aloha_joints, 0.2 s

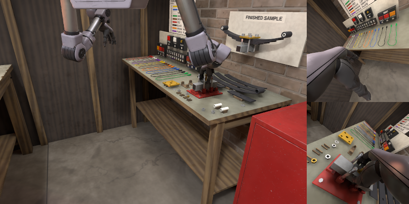R joints 5 21 87 47 -64 -52, 480 -340 941, 5 -4 -100, 72 70 1, 34, tips 16 33 124, 24 82 125, 5 82 125, -12 43 56, -28 40 50. L joints 1 9 129 7 -93 6, 439 298 1143, 0 0 -100, -100 0 0, 96, tips 15 12 123, 26 -105 124, 5 -106 125, -16 -106 122, -40 -102 103. Torso joints 758. Base. Camera -770 -445 1353, 86 31 -41, 34 -94 -1
[0.011, 0.161, 2.258, 0.129, -1.617, 0.102, 1.00, 0.015, 0.012, 0.123, 0.026, -0.105, 0.124, 0.005, -0.106, 0.125, -0.016, -0.106, 0.122, -0.040, -0.102, 0.103, 0.087, 0.360, 1.515, 0.819, -1.124, -0.910, 0.35, 0.016, 0.033, 0.124, 0.024, 0.082, 0.125, 0.005, 0.082, 0.125, -0.012, 0.043, 0.056, -0.028, 0.040, 0.050, 0.758, 0.000, 0.000, 0.000]

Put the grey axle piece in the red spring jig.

[0.012, 0.159, 2.257, 0.128, -1.616, 0.101, 1.00, 0.015, 0.012, 0.123, 0.026, -0.105, 0.124, 0.005, -0.106, 0.125, -0.016, -0.106, 0.122, -0.040, -0.102, 0.103, 0.085, 0.362, 1.524, 0.821, -1.125, -0.906, 0.20, 0.019, 0.063, 0.110, 0.023, 0.064, 0.123, 0.005, 0.067, 0.121, -0.012, 0.043, 0.056, -0.028, 0.040, 0.050, 0.758, 0.000, 0.000, 0.000]
